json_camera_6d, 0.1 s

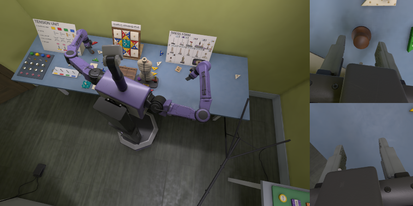R 281 -216 1247, -25 13 96, 64 -72 27, 57. L -660 -551 1593, 0 36 93, 25 90 -35, 52. Base. Camera 1331, -1 -36 -93
{"right": {"position": [0.281, -0.216, 1.247], "rotation": [-0.722, -0.685, -0.095, 0.644, -0.716, 0.271], "gripper": 0.057}, "left": {"position": [-0.660, -0.551, 1.593], "rotation": [0.968, -0.237, 0.087, 0.253, 0.902, -0.350], "gripper": 0.052}, "base": [0.000, 0.000, 0.000]}

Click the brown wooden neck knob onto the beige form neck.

{"right": {"position": [0.281, -0.216, 1.247], "rotation": [-0.722, -0.685, -0.096, 0.644, -0.716, 0.271], "gripper": 0.057}, "left": {"position": [-0.658, -0.543, 1.615], "rotation": [0.966, -0.244, 0.089, 0.260, 0.901, -0.348], "gripper": 0.052}, "base": [0.000, 0.000, 0.000]}
